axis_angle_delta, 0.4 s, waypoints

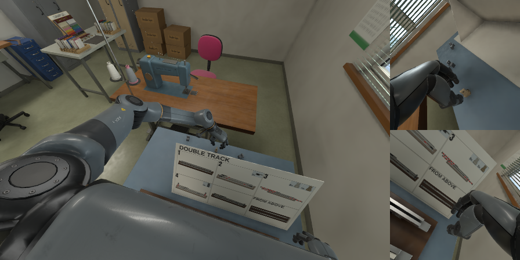R 155 -353 128, 0 0 -100, 100 -1 0, 29, tips 17 24 123, 26 69 125, 6 69 124, -13 40 67. L 525 0 61, 0 0 -100, 6 100 0, 29, tips 17 -24 124, 26 -69 125, 6 -70 125, -13 -40 67. Base. Camera 120 21 745, 56 17 -81, 29 -96 0

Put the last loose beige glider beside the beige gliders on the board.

right position: 0.0 0.0 0.0; thumb: 0.0 0.0 0.0; index: 0.0 0.0 0.0; ring: 0.0 0.0 0.0
left position: -0.7 -0.1 -2.8; rotation: -0.12 -0.88 -0.46 0.1; gripper: 2.9; thumb: -0.1 0.0 0.0; index: 0.0 0.0 0.0; ring: 0.0 0.0 0.0
base: 0.0 0.0 0.0
